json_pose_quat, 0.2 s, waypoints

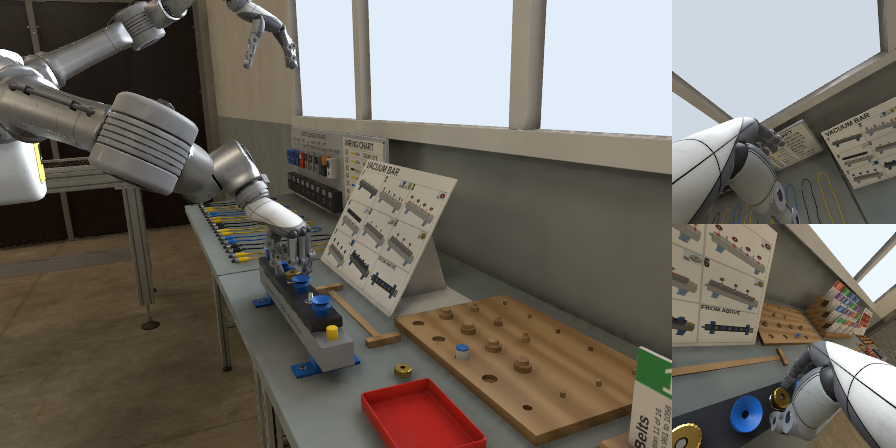R 496 -417 96, 0 0 -100, 48 -88 0, 21, tips 14 25 134, 16 77 136, 7 47 80, -11 44 71. L 674 -30 506, 0 0 -100, -100 0 0, 104, tips 9 10 133, 25 -112 135, 6 -113 135, -11 -113 131. Camera 85 -1242 415, 51 82 -24, 84 -54 -5
{"right": {"position": [0.496, -0.417, 0.096], "rotation": [0.001, 0.969, 0.246, 0.001], "gripper": 0.021, "thumb": [0.014, 0.025, 0.134], "index": [0.016, 0.077, 0.136], "middle": [0.007, 0.047, 0.080], "ring": [-0.011, 0.044, 0.071]}, "left": {"position": [0.674, -0.030, 0.506], "rotation": [0.000, -0.707, 0.707, 0.001], "gripper": 0.104, "thumb": [0.009, 0.010, 0.133], "index": [0.025, -0.112, 0.135], "middle": [0.006, -0.113, 0.135], "ring": [-0.011, -0.113, 0.131]}}

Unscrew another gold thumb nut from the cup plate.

{"right": {"rotation": [0.001, 0.969, 0.247, 0.000], "gripper": 0.014, "thumb": [0.015, 0.029, 0.134], "index": [0.016, 0.071, 0.136], "middle": [0.007, 0.047, 0.079], "ring": [-0.011, 0.044, 0.070]}}
